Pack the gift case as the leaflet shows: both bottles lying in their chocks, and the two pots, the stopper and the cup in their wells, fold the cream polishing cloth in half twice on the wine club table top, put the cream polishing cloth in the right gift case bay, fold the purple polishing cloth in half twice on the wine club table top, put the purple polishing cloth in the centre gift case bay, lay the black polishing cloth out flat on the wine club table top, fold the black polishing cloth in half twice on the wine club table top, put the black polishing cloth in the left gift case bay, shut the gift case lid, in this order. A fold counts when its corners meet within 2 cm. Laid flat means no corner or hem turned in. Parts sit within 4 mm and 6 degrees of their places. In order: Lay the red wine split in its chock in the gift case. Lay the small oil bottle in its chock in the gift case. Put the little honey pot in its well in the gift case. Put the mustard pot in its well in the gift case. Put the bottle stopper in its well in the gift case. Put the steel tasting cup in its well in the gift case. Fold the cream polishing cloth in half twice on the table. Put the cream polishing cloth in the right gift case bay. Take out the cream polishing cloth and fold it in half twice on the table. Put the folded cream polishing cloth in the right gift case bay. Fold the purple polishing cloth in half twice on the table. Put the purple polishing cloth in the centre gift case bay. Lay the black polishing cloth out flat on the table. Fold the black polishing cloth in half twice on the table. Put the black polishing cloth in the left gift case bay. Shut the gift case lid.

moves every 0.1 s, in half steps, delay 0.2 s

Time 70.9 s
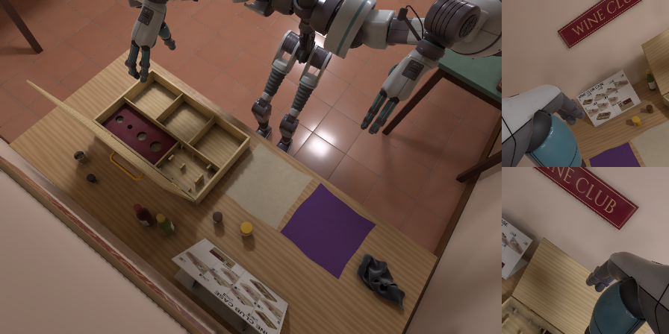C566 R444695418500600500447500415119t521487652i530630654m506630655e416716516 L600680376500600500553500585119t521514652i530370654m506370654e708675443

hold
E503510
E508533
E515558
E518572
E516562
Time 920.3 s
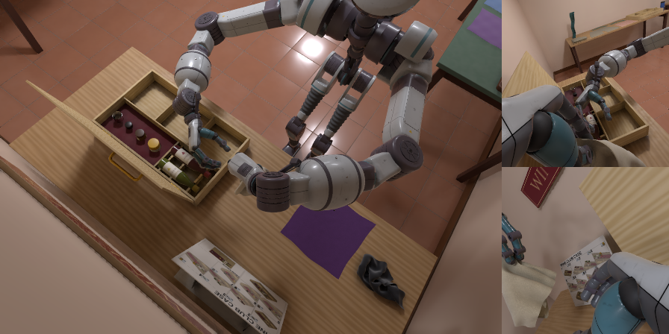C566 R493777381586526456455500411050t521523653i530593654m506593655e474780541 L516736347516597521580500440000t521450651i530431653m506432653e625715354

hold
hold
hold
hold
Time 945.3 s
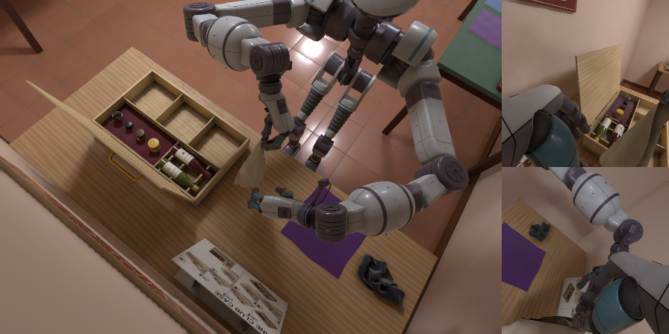C566 R529722369472594480557500418000t521549654i530565655m506565655e471718484 L532744334488577562598500519050t521477653i530407655m506407654e667728346

L509476461
L505484476
L501494492500500500500
hold
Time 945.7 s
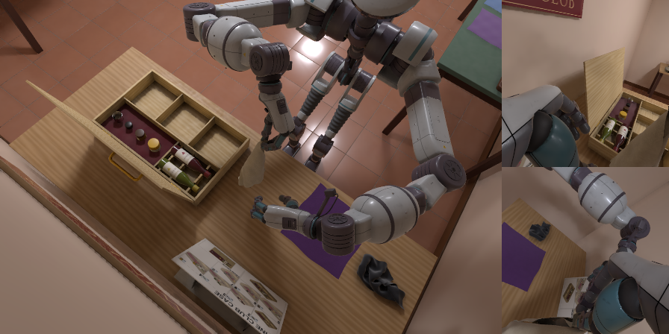C566 R529722369472594480557500418000t521549654i530565655m506565655e471718484 L534739326488577563598500519050t521477653i530407655m506407654e664726346

hold
hold
hold
R496498501503506493500 L504506499503496500500
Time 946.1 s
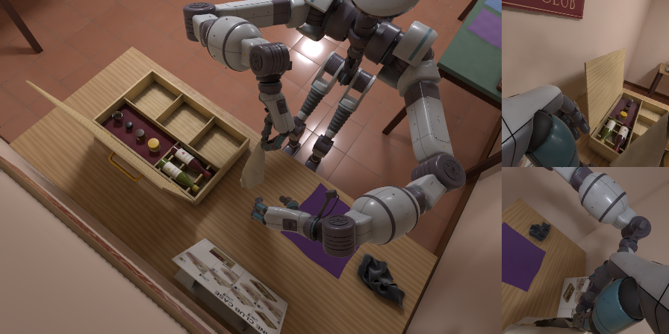C566 R529722369472594480557500418000t521549654i530565655m506565655e471718484 L534739325488577563598500519050t521477653i530407655m506407654e663726346

R493496500505510486500 L510512500504492502500e524506500
R490494500505516479500 L516518498507490503500e537510500
R490492500507520475500 L520518498508488504500
R487496502509522474500 L522528496510488503500
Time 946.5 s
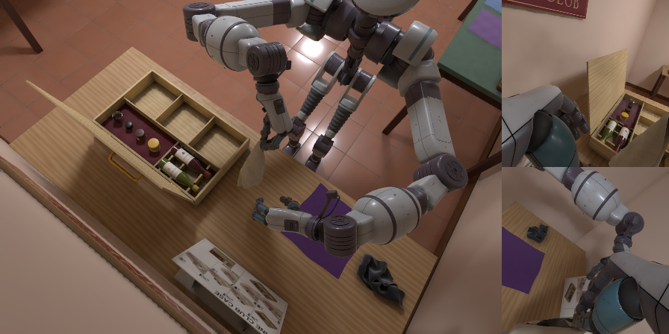C566 R528721369477596484554498416000t521549654i530565655m506565655e471719484 L535740325485576564597500522050t521477653i530407655m506407654e665727346

R488492501509522474500 L522520499508488504500
R486492501507522473500 L522520499508488504500
R486494501507520473500 L522522499508486504500
R484492502509520474500 L519524499510486503500
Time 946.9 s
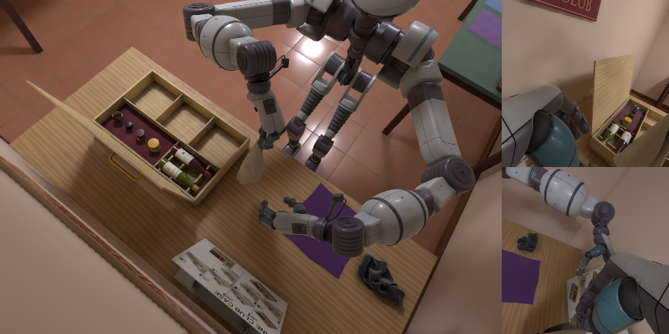C566 R527720370493599491539495408000t521549654i530565655m506565655e470720485 L539745325478572566595501531050t521477653i530407655m506407654e674730346

R487492502509522474500 L519522499510486503500
R487494502507522475500 L520522498511488505500
R487496502506522474500 L520522500509488506500
R485496503507520473500e493506517 L517522503508488504500
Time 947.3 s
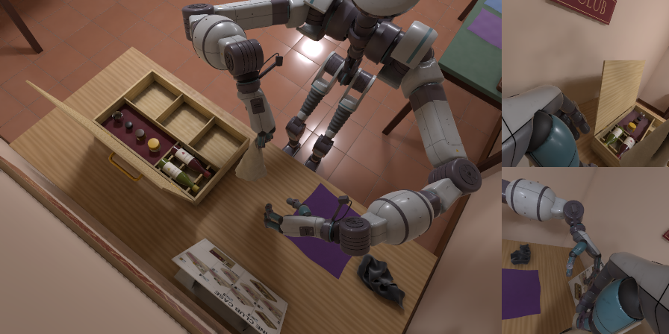C566 R525719370512599497523494403000t521549654i530565655m506565655e469722487 L543749325470567568592501540050t521477653i530407655m506407654e683734347

R484496504509520474500 L516524506508486504500e540508508
R485496503509522474500 L517526507510486503500
R488494504507522473500 L517522510508488504500
R486498505505520472500 L517530510508488504500
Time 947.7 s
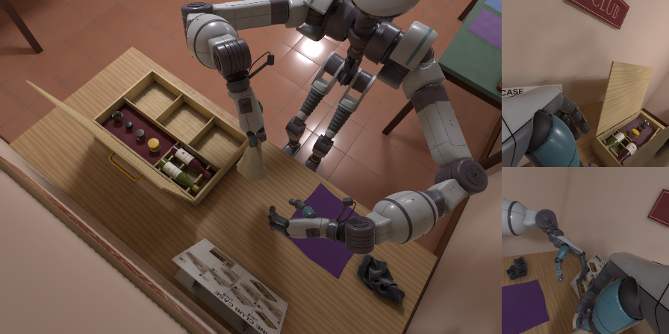C566 R522718371530596499508496400000t521549654i530565655m506565655e468723490 L546753326461562569588501548050t521477653i530407655m506407654e691738348

R486496505500518473500 L514526509508488504500
R487498507495518472500 L513526511508488504500
R490500507492518471500 L513528515507488507500
R490500510489518471500 L514526517507488507500
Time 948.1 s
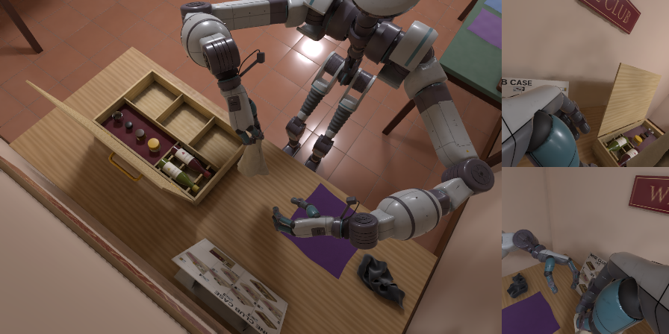C566 R521716372548588495493499400000t521549654i530565655m506565655e467727495 L549759328454557568583500556050t521477653i530407655m506407654e699740350

R494500509489518471500t502516495 L514526517507490507500
R493502507489518471500 L513526518507490507500
R492502506489518471500 L511530519507490507500
R492502506489516471500 L510530520507488507500
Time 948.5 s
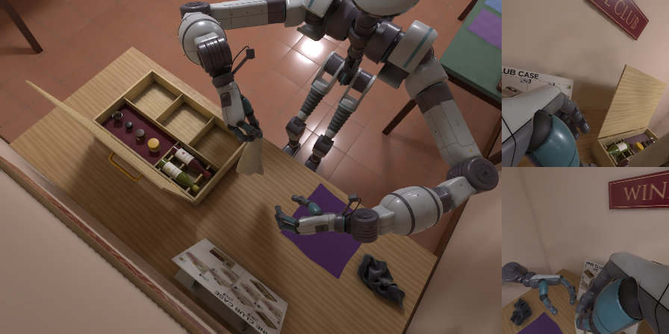C566 R520716373563576482479494402000t521549654i530565655m506565655e465734504 L551764331446551567578501562050t521477653i530407655m506407654e706743353

R490502507491516470500 L508530521507488507500e528508512
R493504507491518470500 L509530523507490507500
R493504507489518471500 L509528523507490507500
R497502507489518471500e498522546 L510530525507490507500
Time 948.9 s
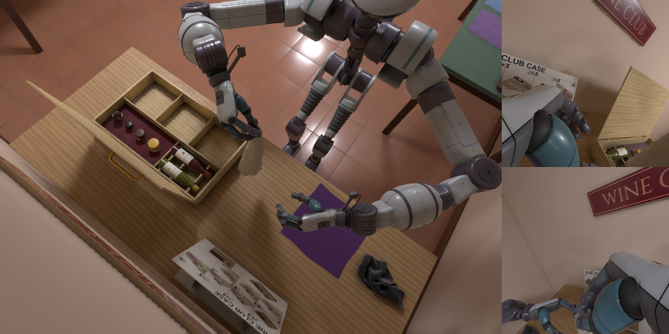C566 R518716374574560469466493406000t521549654i530565655m506565655e464742512 L553770335438545565573502569050t521477653i530407655m506407654e713746356

R497504507489518471500e500518544 L509532523507488507500
R496504505489518471500 L508532524507488507500
R495502506489518471500 L506528523507490507500
R495504506491516470500 L508532524509490506500
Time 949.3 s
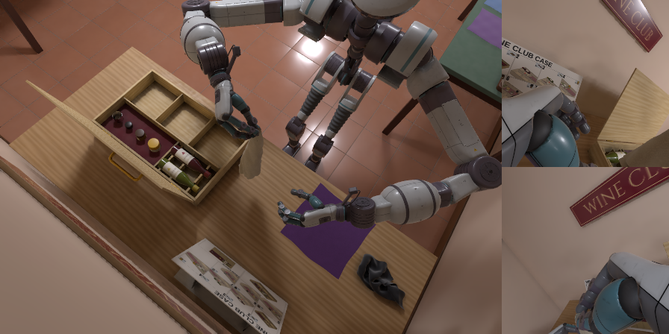C566 R518715374579541455453494412000t521549654i530565655m506565655e463747522 L555775340431538561567502574050t521477653i530407655m506407654e718749358

R496504505490516473500 L506530523507490507500
R498504504492514479500 L506522518506492505500
R498502504494510485500 L504516512504494502500
L502506506
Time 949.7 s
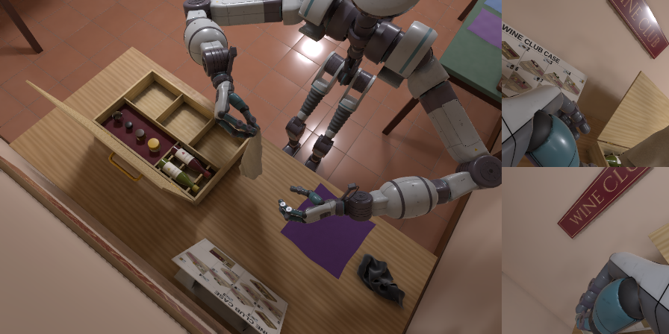C566 R517715375579522443442498418000t521549654i530565655m506565655e464751529 L556781344425532558561501579050t521477653i530407655m506407654e722751361

hold
hold
hold
hold
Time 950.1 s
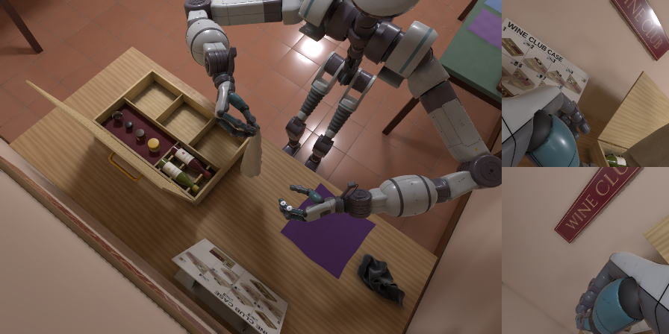C566 R516715375579517441440500420000t521549654i530565655m506565655e465753531 L556783345424531557560500580050t521477653i530407655m506407654e723751361

hold
hold
hold
hold
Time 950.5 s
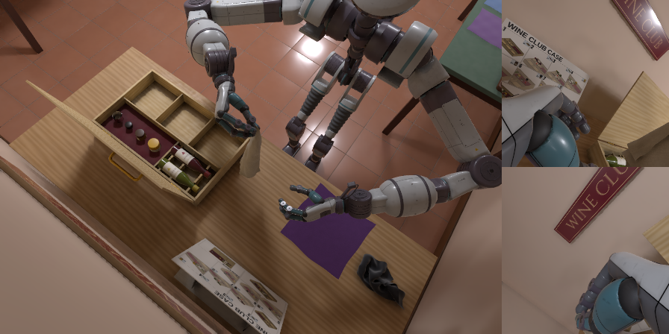C566 R516715375579517441440500420000t521549654i530565655m506565655e465753531 L556782345424531557560500580050t521477653i530407655m506407654e723751361

hold
L500498500
hold
hold
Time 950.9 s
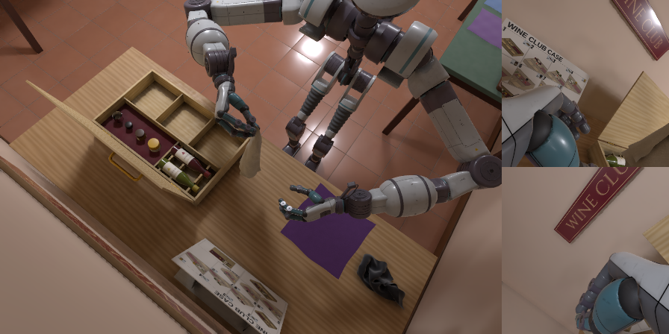C566 R516715375579517441440500420000t521549654i530565655m506565655e465753531 L556783345424531557560500580050t521477653i530407655m506407654e723751361

hold
hold
hold
hold
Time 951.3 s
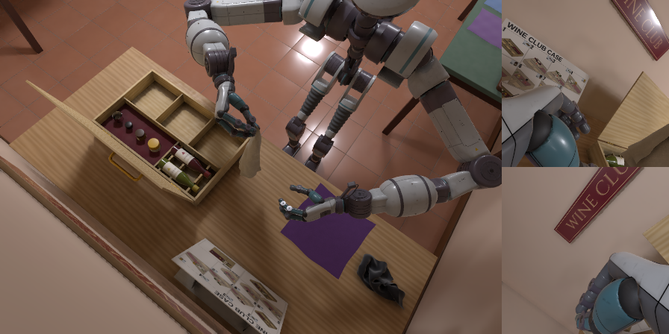C566 R516715375579517441440500420000t521549654i530565655m506565655e465753531 L556782345424531557560500580050t521477653i530407655m506407654e723751361

hold
hold
hold
hold
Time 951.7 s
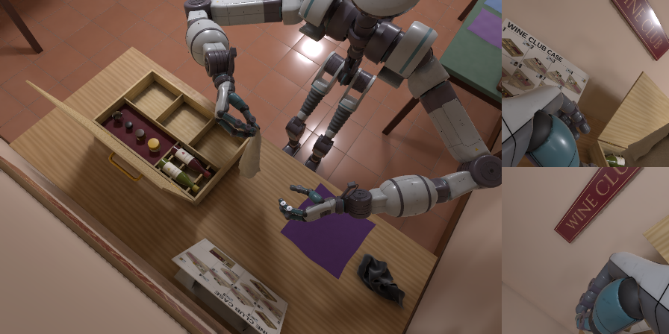C566 R516715375579517441440500420000t521549654i530565655m506565655e465753531 L556782345424531557560500580050t521477653i530407655m506407654e723751361

hold
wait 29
R501500494502506499500 L497496500501496502500
R500498490502512499500 L496492501500494503500i500501500m500501500
R502496486500518500500 L494488499500490503500
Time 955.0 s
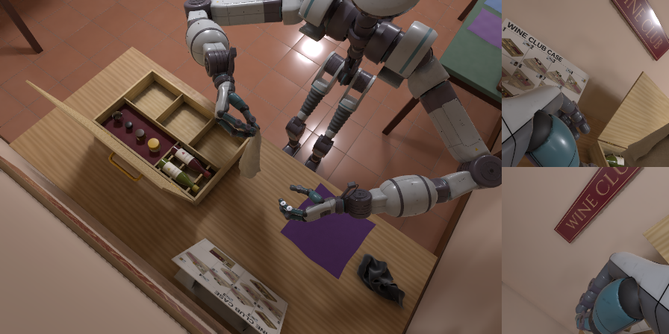C566 R516715375578517440439500420000t521549654i530565655m506565655e465753531 L556782345424531557560500580050t521477653i530407655m506407654e723751361

R500496483500524500500e502510479 L496486498502488503500t500499500
R502496482500526500500 L493484500502488503500
R500496480500526500500 L494488499501488502500i500501500
R502498479500526500500 L493486497500486503500
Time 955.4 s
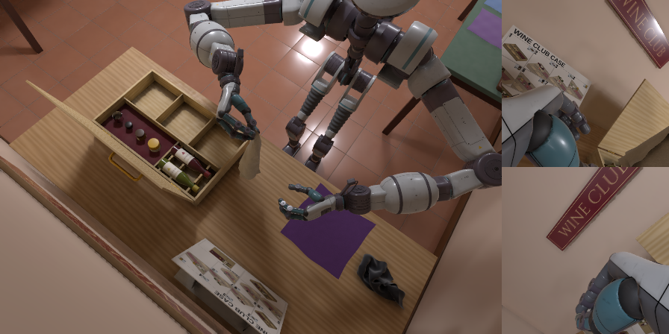C566 R516714372570517430429501429000t521549654i530565655m506565655e465754528 L555780345419528551554500584049t521477653i530408655m506408654e722745360

R499496478500526500500 L495486496500486503500t500499500m500501500
R500496480500526500500 L495486496501488502500t500497500i500502500
R503496480500526500500 L494484499501488502500t500499500i500501500
R505496479500526500500 L494484499501486502500t500498500i500502500m500501500
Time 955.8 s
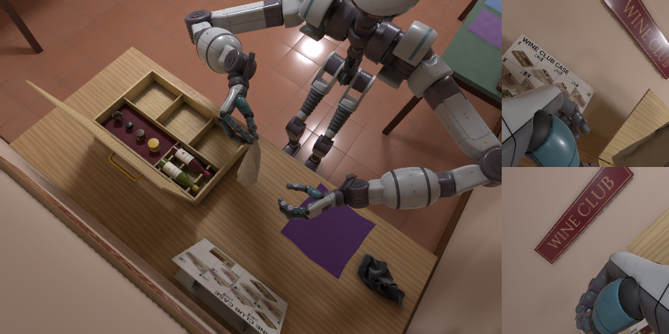C566 R515714367556517419418501443000t521549654i530565655m506565655e466759520 L553777344414526544545501589047t521476653i530408655m506408654e719731357

R504494478500526500500 L494486499501486502500t500501500i500501500m500500501
R502494479500526500500e511506440 L493486497502488503500t500501500i500499500m500501500
R502496479501526502500e511502440 L493486497501488504500i500499500
R501496477501526502500e514502438 L492486499500488503500t500499500
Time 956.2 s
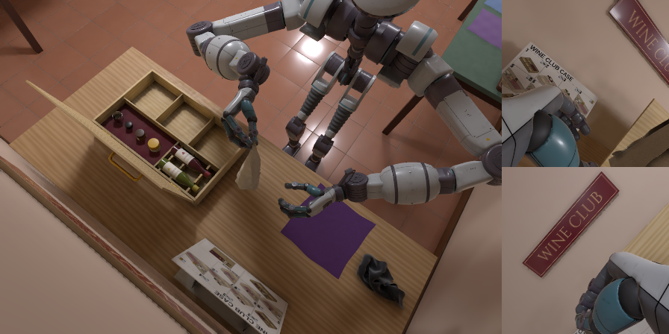C566 R515712363541517410409501459000t521549654i530565655m506564655e469763509 L552773343410524536537501593045t521474653i530410655m506409655e716723356

R502496476500526500500e519502434 L493484500501486502500i500501500m500501500
R501498477500526500500 L492484499502486503500t500497500i500502500
R501498477500526500500 L494486499502486503500t500499500i500501500m500501500
R502498476503526500500 L494486499500488503500t500498500i500502500e482484496
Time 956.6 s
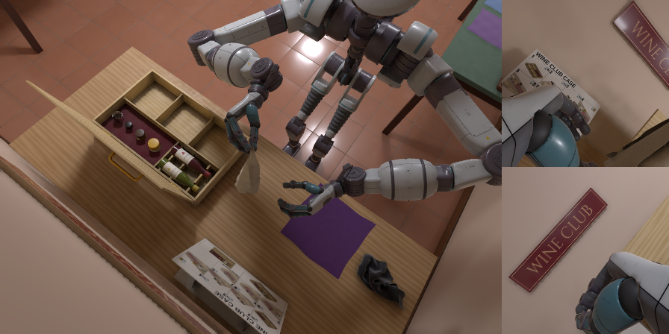C566 R514711358524517404403501475000t521549654i530565655m506564655e471764497 L551770342406522527528501596044t521474653i530410655m506410654e714720355

R502496476503526500500 L493484497500488503500t500499500i500501500m500501500e479480495
R502494476500528500500 L492482499501486504500t500499500
R502502476500528500500 L493490500502486503500m500501500
R501498474500526500500 L493486500502488503500
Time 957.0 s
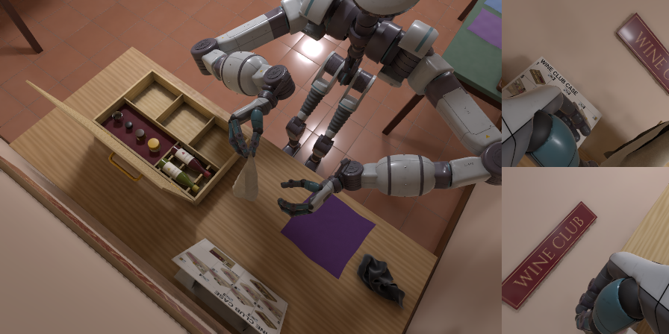C566 R513710354507517402400501493000t521549654i530565655m506564655e476763485 L549767341404519519519501598041t521472653i530412655m506411654e711716354

R502496476503524500500e523484439 L493486497501488502500
R502496482503520500500e518482450 L496488498501490502500
R502498489500514500500e513488466 L497492500501492502500
R501496494500508500500
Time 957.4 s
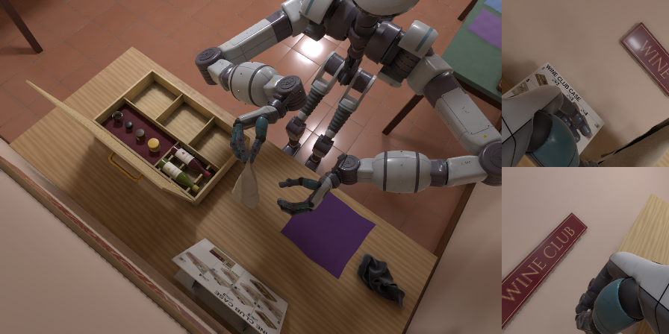C566 R513710349490517402401501510000t521549654i530564655m506564655e481761472 L548764341402518510510500599041t522472653i530412655m506411654e707715353

hold
hold
hold
hold
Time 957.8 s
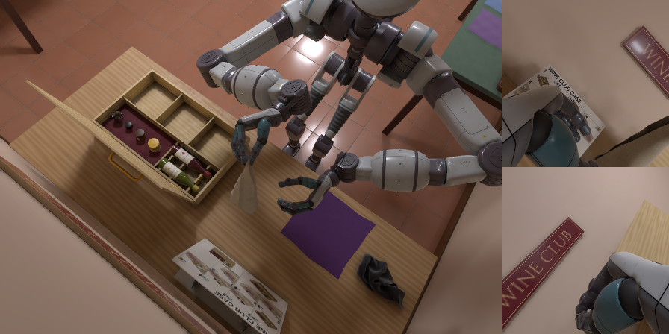C566 R513709348485518403401501515000t521549654i530564655m506564655e483760467 L548763341402517508508500600041t522472653i530412655m506411654e706714353

hold
hold
hold
hold
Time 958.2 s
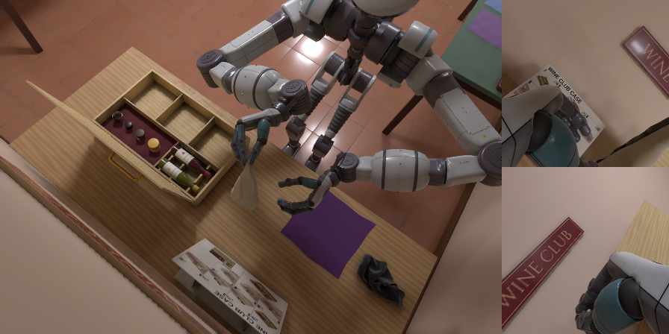C566 R513710348485518403401501515000t521549654i530564655m506564655e483760467 L548763341402517508508500600041t522472653i530412655m506411654e706714353

hold
hold
hold
hold
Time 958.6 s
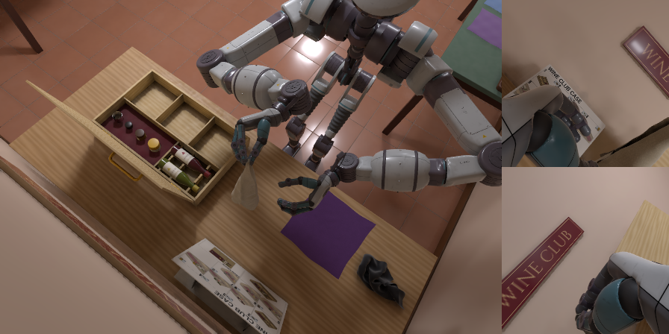C566 R513710348485518403401501515000t521549654i530564655m506564655e483760467 L548763341402517508508500600041t522472653i530412655m506411654e706714353

hold
hold
hold
hold
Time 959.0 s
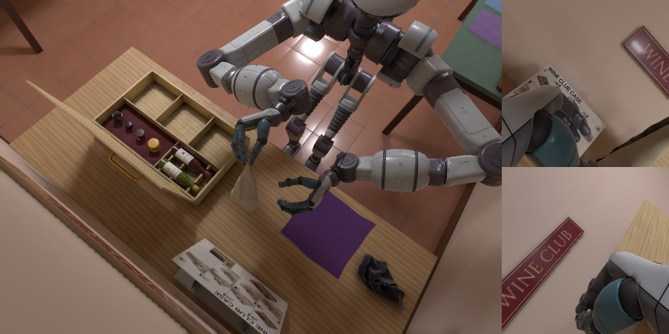C566 R513710348485518403401501515000t521549654i530564655m506564655e483760467 L548763341402517508508500600041t522472653i530412655m506411654e706714353

hold
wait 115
L493490500500500503500t500499500i500501500
L487478499499498508500t500495499i500503499m500502499
L479468498499496513500t500498500i500502500m500502500e478498494
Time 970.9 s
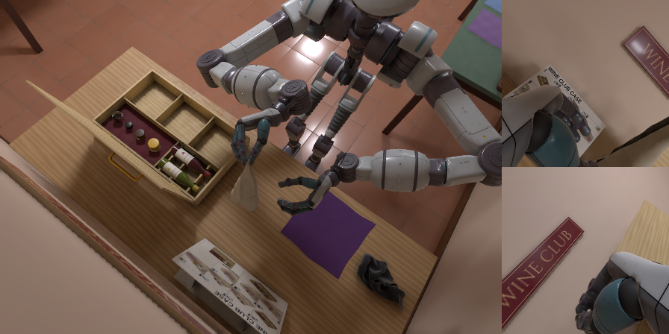C566 R513710348485518403401501515000t521549654i530564655m506564655e483760467 L548763341402517508508500600041t522472653i530412655m506411654e706714353

L475464496501496514500t500497500i500502500
L472458498502496516500t500501501i500499501
L472462498502496516500t500499500i500502500m500503500
R500500500 L470458497500494517500t500498500m500501500
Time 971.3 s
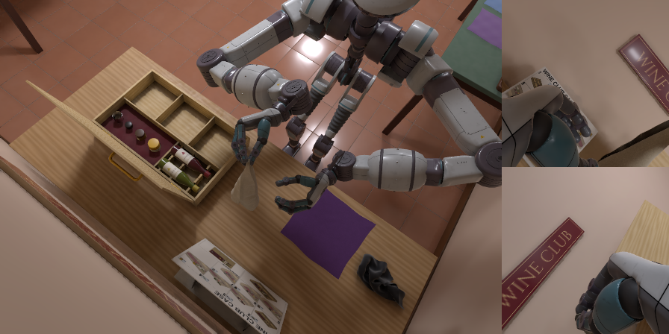C566 R513709348485517403401501515000t521549654i530564655m506564655e483759468 L544756340401509506506501600036t522470653i530414654m506413654e702714352

L471460494500494517500t500499500i500502500m500501500
L470462497500496517500e466500490
L472460495500496517500t500496500i500502500m500502500
L472460495500494517500t500499500i500501500m500501500
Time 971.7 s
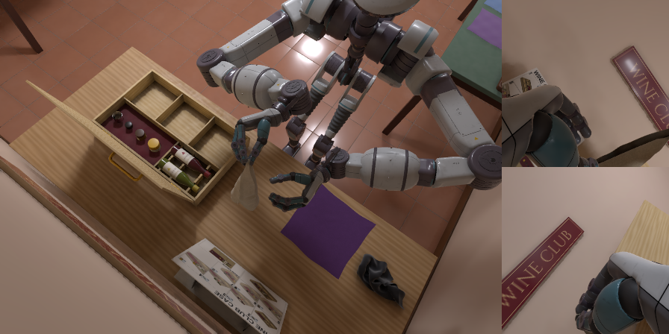C566 R513710348485518403401501515000t521549654i530564655m506564655e483759468 L538748339400498503503501600033t522468653i530415654m506415654e696716350

L474458494501494514500
L479470498501496512500t500497500i500503500m500501500
L487478499501498509500t500499500i500501500
L493490500i500501500
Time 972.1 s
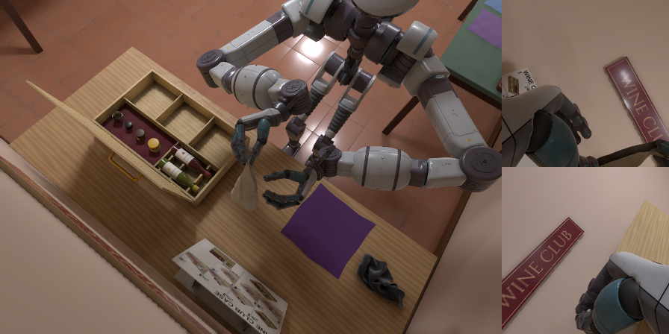C566 R513710348485518403401501515000t521549654i530564655m506564655e483760467 L532739338401487500499500600030t522467653i530417655m506416654e689716348

Lt500495499i500504499m500503500
Lt499500500i500501500m499500500
Lt500496499i500503499m500501499
Lt500502500i500498500m500501500
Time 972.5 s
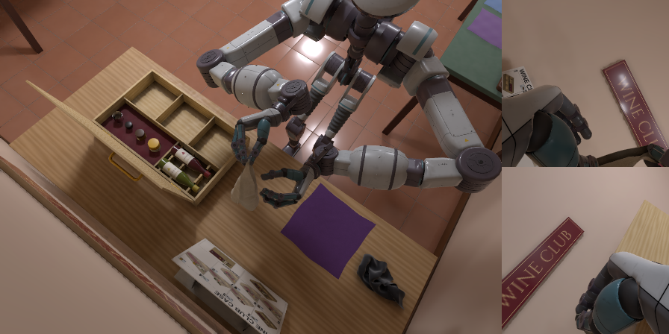C566 R513710348485518403401501515000t521549654i530564655m506564655e483760467 L530736338401483499499500600024t522464653i530420654m506418654e687717348

Lm500501500
Li500498501
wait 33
L493500500498500501500
L484500502
L474502501e470496497
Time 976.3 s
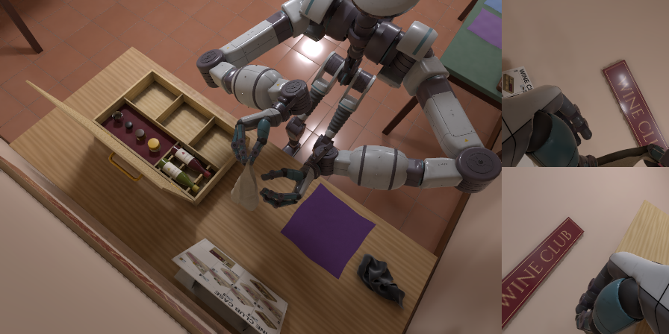C566 R513710348485518403401501515000t521549654i530564655m506564655e483760467 L530736338401483499499500600026t522465653i530419655m505419654e687717348

L471502501500498500500e465494496
L469500498e465496496
L468502496e466500497
L469494495e467496499
